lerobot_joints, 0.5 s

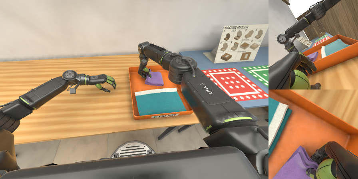R joints 85 3 -100 28 95 -86 -56, 598 -162 32, -14 -65 -75, 9 74 -66, 9, tips 17 34 125, 22 58 126, 4 58 126, -13 51 122, -28 52 110. L joints 58 51 -69 90 138 -52 -70, 464 108 76, -7 -55 -83, -18 83 -53, 31, tips 15 -24 124, 21 -70 126, 4 -70 125, -13 -70 122, -28 -72 109. Torso joints 364. Base. Head -5 52. Camera 99 -5 525, 61 -6 -79, -9 -100 0
{"right_j1.pos": 85.3, "right_j2.pos": 3.3, "right_j3.pos": -100.4, "right_j4.pos": 27.8, "right_j5.pos": 94.8, "right_j6.pos": -85.6, "right_j7.pos": -55.8, "right_grip.pos": 10, "right_thumb_x.pos": 16.8, "right_thumb_y.pos": 33.6, "right_thumb_z.pos": 125.3, "right_index_x.pos": 21.6, "right_index_y.pos": 58.4, "right_index_z.pos": 126.1, "right_middle_x.pos": 3.9, "right_middle_y.pos": 57.7, "right_middle_z.pos": 126.0, "right_ring_x.pos": -12.8, "right_ring_y.pos": 51.1, "right_ring_z.pos": 121.8, "right_little_x.pos": -27.7, "right_little_y.pos": 52.3, "right_little_z.pos": 109.6, "left_j1.pos": 57.7, "left_j2.pos": 51.4, "left_j3.pos": -68.6, "left_j4.pos": 89.8, "left_j5.pos": 138.2, "left_j6.pos": -52.4, "left_j7.pos": -70.2, "left_grip.pos": 32, "left_thumb_x.pos": 14.7, "left_thumb_y.pos": -24.0, "left_thumb_z.pos": 124.3, "left_index_x.pos": 21.0, "left_index_y.pos": -69.8, "left_index_z.pos": 125.5, "left_middle_x.pos": 4.0, "left_middle_y.pos": -70.0, "left_middle_z.pos": 125.3, "left_ring_x.pos": -12.6, "left_ring_y.pos": -70.4, "left_ring_z.pos": 121.7, "left_little_x.pos": -27.7, "left_little_y.pos": -72.2, "left_little_z.pos": 109.0, "t1.pos": 363.6, "forward.pos": 0.0, "left.pos": 0.0, "turn_left.pos": 0.0, "pan.pos": -5.1, "tilt.pos": 51.9}

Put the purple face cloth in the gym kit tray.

{"right_j1.pos": 85.4, "right_j2.pos": 4.1, "right_j3.pos": -100.4, "right_j4.pos": 29.5, "right_j5.pos": 94.7, "right_j6.pos": -85.5, "right_j7.pos": -55.0, "right_grip.pos": 0, "right_thumb_x.pos": 15.1, "right_thumb_y.pos": 38.4, "right_thumb_z.pos": 124.1, "right_index_x.pos": 21.3, "right_index_y.pos": 54.1, "right_index_z.pos": 125.1, "right_middle_x.pos": 4.0, "right_middle_y.pos": 56.4, "right_middle_z.pos": 125.5, "right_ring_x.pos": -12.8, "right_ring_y.pos": 51.7, "right_ring_z.pos": 121.7, "right_little_x.pos": -27.7, "right_little_y.pos": 52.3, "right_little_z.pos": 109.6, "left_j1.pos": 57.7, "left_j2.pos": 51.4, "left_j3.pos": -68.6, "left_j4.pos": 89.8, "left_j5.pos": 138.2, "left_j6.pos": -52.4, "left_j7.pos": -70.2, "left_grip.pos": 32, "left_thumb_x.pos": 14.8, "left_thumb_y.pos": -23.7, "left_thumb_z.pos": 124.3, "left_index_x.pos": 21.0, "left_index_y.pos": -69.3, "left_index_z.pos": 125.5, "left_middle_x.pos": 4.0, "left_middle_y.pos": -70.1, "left_middle_z.pos": 125.3, "left_ring_x.pos": -12.5, "left_ring_y.pos": -70.0, "left_ring_z.pos": 121.6, "left_little_x.pos": -27.6, "left_little_y.pos": -71.9, "left_little_z.pos": 109.0, "t1.pos": 363.6, "forward.pos": 0.1, "left.pos": -0.1, "turn_left.pos": 0.0, "pan.pos": -5.1, "tilt.pos": 51.9}
